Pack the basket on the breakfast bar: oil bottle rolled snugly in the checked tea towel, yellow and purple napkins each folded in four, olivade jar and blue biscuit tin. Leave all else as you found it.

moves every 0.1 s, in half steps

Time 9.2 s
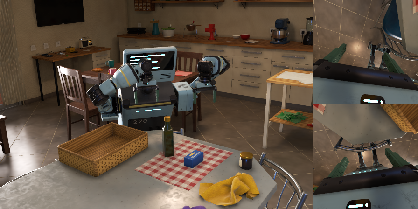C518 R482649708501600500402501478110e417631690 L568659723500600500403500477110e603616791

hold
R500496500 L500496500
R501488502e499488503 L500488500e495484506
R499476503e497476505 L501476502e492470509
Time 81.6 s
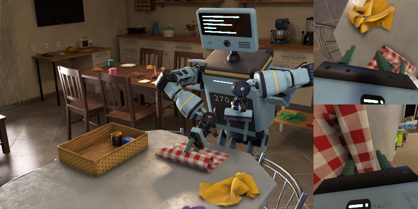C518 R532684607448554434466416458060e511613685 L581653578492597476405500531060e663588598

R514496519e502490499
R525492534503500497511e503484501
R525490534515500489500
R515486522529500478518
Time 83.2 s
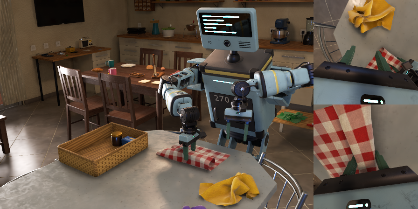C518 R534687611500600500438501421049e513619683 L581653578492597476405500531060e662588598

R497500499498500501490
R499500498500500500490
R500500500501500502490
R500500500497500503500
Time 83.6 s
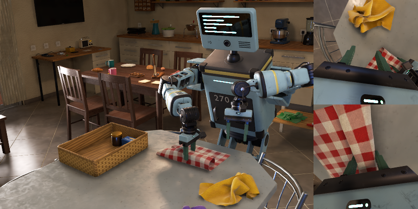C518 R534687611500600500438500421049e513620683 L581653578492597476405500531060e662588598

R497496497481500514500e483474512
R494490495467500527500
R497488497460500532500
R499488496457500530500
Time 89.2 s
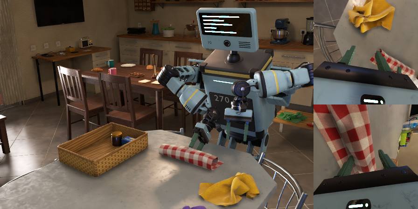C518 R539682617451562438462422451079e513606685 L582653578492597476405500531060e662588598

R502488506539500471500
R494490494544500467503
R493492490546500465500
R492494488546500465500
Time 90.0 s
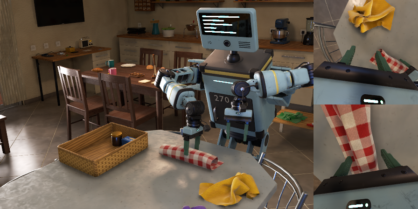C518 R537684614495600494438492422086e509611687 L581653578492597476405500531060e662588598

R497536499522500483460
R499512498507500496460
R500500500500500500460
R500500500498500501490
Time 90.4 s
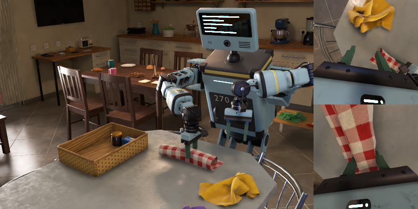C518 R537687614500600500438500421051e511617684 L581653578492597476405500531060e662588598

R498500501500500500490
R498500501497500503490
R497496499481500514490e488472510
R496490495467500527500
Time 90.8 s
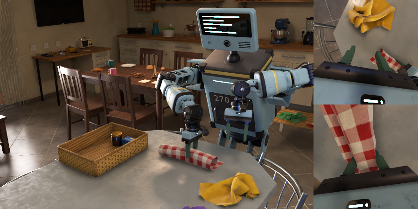C518 R536686614493599491439489422051e510614686 L581653578492597476405500531060e662588598

R496488495460500532500
R497488497458500532500
R499490498458500532500
R499490498460500532500
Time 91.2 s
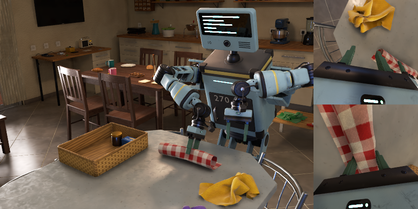C518 R536685613469587462446451432051e508606688 L581653578492597476405500531060e662588598

R501492497460500532500e518484490
R501496497458498532500e522494485
R501496497458498532500
R501496497461500529514
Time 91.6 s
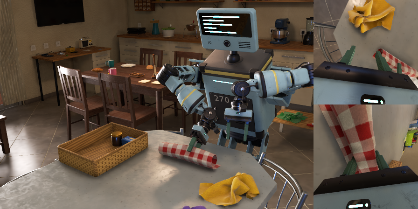C518 R536684613451562438462421451051e512605685 L581653578492597476405500531060e662588598

R502496499476500516511
R500498500491500505500
hold
R501500504
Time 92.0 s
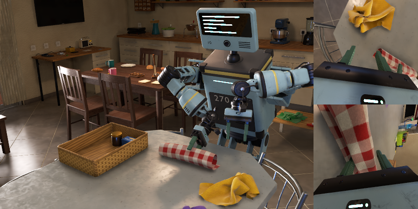C518 R536684613448554434466416458062e514607684 L581653578492597476405500531060e662588598

R514496519e508490498
R527492533504500499511
R525490532515500489500
R515490522529502478521
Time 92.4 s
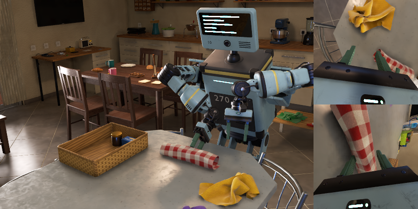C518 R540682619452562438462422451062e514604684 L582653578492597476405500531060e662588598

R502490508539502471500
R494490495544500467524
R490492488546500465500
R492494488546500465500
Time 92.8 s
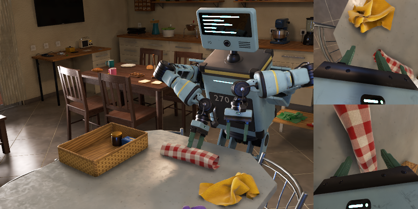C518 R540680618470588463445453431086e508601689 L581653578492597476405500531060e662588598

R493500490544500465500
R493508490544500465500
R493530492542500468500
R496546495537500472460
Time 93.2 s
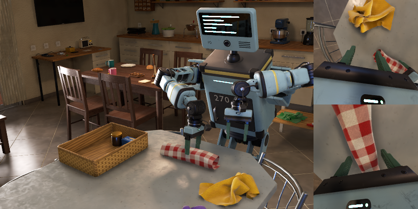C518 R538684616495600494438492422086e508609687 L581653578492597476405500531060e662588598

R497534499522500483460
R497512499506500494460
R500500500500500500490
R500500500500500500490
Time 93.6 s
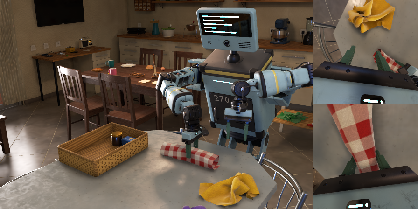C518 R538687615500600500438500421058e510615685 L581653578492597476405500531060e662588598

R500500500500500500490
R500500500500500500490
R500500500498500501490
R500500500497500503490
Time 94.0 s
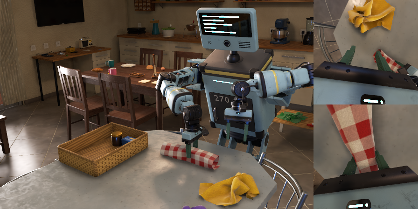C518 R538687615500600499438499421051e510615685 L581653578492597476405500531060e662588598

R499496498483500514490e492474509
R497490497467500527500
R497488497458500532500
R499488496458500532500e499454511
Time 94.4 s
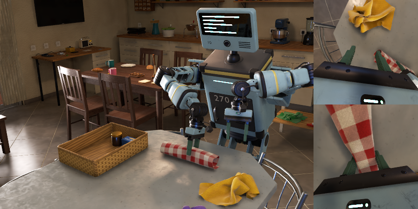C518 R537685615481595476441469425051e508608688 L581653578492597476405500531060e662588598

R499490496460500532500e509458503
R499492498460498532500
R499492498458498532500
R499494498458500532500
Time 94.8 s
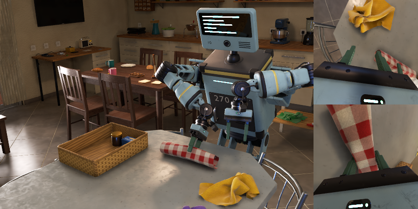C518 R537684615459576449454435440050e511602687 L581653578492597476405500531060e662588598

R501496497458500532500
R501498497461500529514e530514476
R502496499476500516512
R502498499492500507500
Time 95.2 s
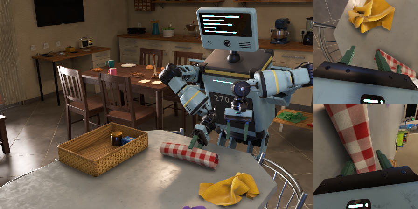C518 R537683614448555434466416457063e516604683 L582653578492597476405500531060e662588598

hold
R501500504500500500500
R515496522
R528492537503500497513
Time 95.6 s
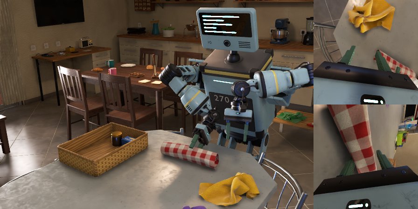C518 R540683618448555434466416457063e516604683 L581653578492597476405500531060e662588598

R525488532520500485500
R511486515538502473521
R498488501547502464500
R491492492549500462500
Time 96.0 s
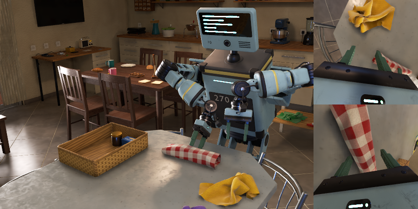C518 R541680620462580453451440437084e511600688 L581653578492597476405500531060e662588598

R489494487549500462500
R489494487551500461500
R490484488551500461500
R493472490547500462505
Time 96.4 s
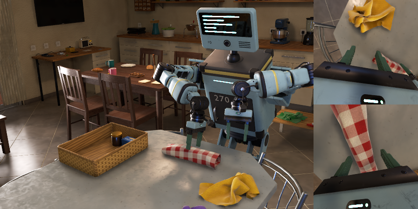C518 R539677617489599487439483423085e508603689 L581653578492597476405500531060e662588598

R498470494533500473500
R499476498520500485496
R500486500508500493500
hold
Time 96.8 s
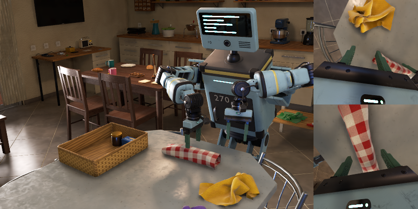C518 R539673617500600500438500421085e510606687 L581653578492597476405500531060e662588598

hold
hold
hold
hold
R503506503488498483500e467504527
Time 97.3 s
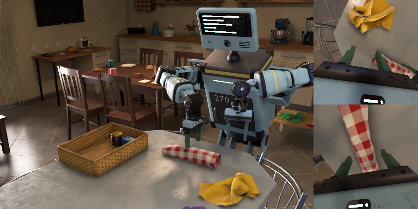C518 R540673617502600499438500421085e510606687 L581653578492597476405500531060e662588598

R506512506475496466500
R503514510468496458500
R505516509470496457500
R504528507477498465500
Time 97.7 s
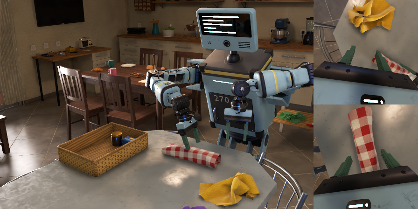C518 R540676619531593478441500420085e495614700 L581653578492597476405500531060e662588598

R504540505482498476500
R503548503490500488500e486536517
R503548501496500495460e499524503
R502530499499500498460
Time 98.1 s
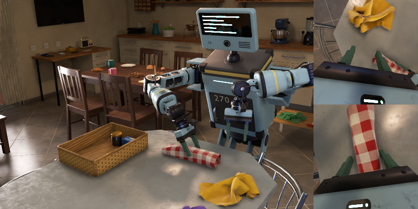C518 R541686619538588472441500419072e491623704 L581653578492597476405500531060e663588598

R500512500500500500460
R500502500501500502460
R501500502500500500490
R501500502500500500490
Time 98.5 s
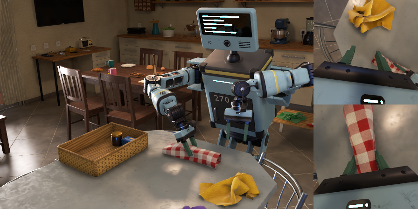C518 R541687619538588472441499419050e491623704 L581653578492597476405500531060e662588598

R501500502502500499490
R500500500502500499490
R500500500
hold
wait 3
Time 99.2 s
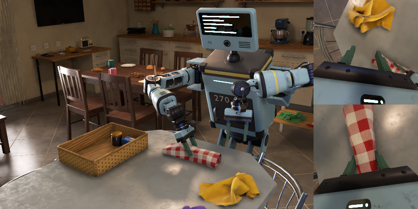C518 R541686619538588472441500419050e491623704 L581653578492597476405500531060e662588598

R500454500
R498408501
R495380497e497438509
R488384502500504500500e497440511
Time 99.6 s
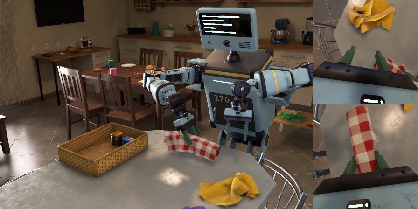C518 R540668619538588472441500420050e491616705 L581653578492597476405500531060e662588598

R462400506498514501500e489450524
R435422512498524501500e480460542
R409452516500532500500e473478555
R395476518500536500500e474484556
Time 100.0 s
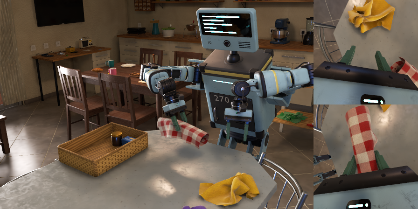C518 R524654622531588465426500433050e487607714 L581653578492597476405500531060e663588598

R388496523500540500500e474494556
R390496522500540500500e476498558
R390498522500540500500e481500552
R390496522498540501500e484498549
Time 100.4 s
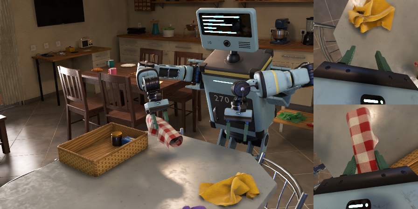C518 R500654627520588458409500458050e482607725 L581653578492597476405500531060e663588598

R390496522498540501500e487498540
R388498523500540500500e490500535
R388496523500540500500e493500530
R388498525500540500500e495498523
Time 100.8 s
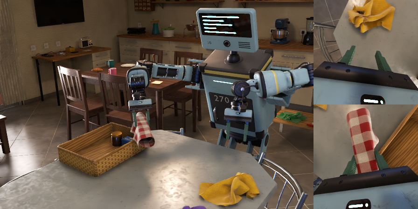C518 R476654632506588453401500487050e480607733 L581653578492597476405500531060e663588598

R390496524500538500500e497498516
R388498525501538502500e497502511
R388498525501540502500e500500506
R389496527499540503500e498504501
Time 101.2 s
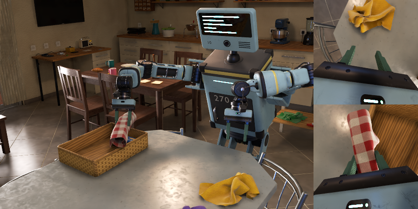C518 R451654637493588454401500516050e479607736 L581653578492597476405500531060e662588598

R391494526498540501500e500504492
R391502526500540500500e504502480
R388492525499540503500
R393496525501538502500
